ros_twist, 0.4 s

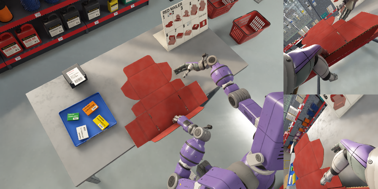R 669 -196 79, -1 97 -26, 78 -15 -60, 96, tips 15 -13 123, 21 106 124, 4 106 125, -12 107 121. L 398 -2 6, 11 0 -99, -99 -1 -11, 52, tips 15 -13 125, 21 -80 125, 4 -80 125, -12 -81 121. Base. Camera 266 486 1235, 32 -29 -90, -58 -81 6

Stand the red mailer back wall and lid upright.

right_twist: {linear: {x: -0.001, y: 0.079, z: 0.001}, angular: {x: 0.00, y: 0.00, z: -0.02}}
right_gripper: {position: 0.096}
right_thumb: {thumb_x: 0.000, thumb_y: 0.000, thumb_z: 0.000}
right_index: {index_x: 0.000, index_y: 0.000, index_z: 0.000}
right_middle: {middle_x: 0.000, middle_y: 0.000, middle_z: 0.000}
right_ring: {ring_x: 0.000, ring_y: 0.000, ring_z: 0.000}
left_twist: {linear: {x: 0.000, y: 0.000, z: 0.000}, angular: {x: 0.00, y: 0.00, z: 0.00}}
left_gripper: {position: 0.052}
left_thumb: {thumb_x: 0.000, thumb_y: 0.000, thumb_z: 0.000}
left_index: {index_x: 0.000, index_y: 0.000, index_z: 0.000}
left_middle: {middle_x: 0.000, middle_y: 0.000, middle_z: 0.000}
left_ring: {ring_x: 0.000, ring_y: 0.000, ring_z: 0.000}
cmd_vel: {linear: {x: 0.000, y: 0.000}, angular: {z: 0.000}}
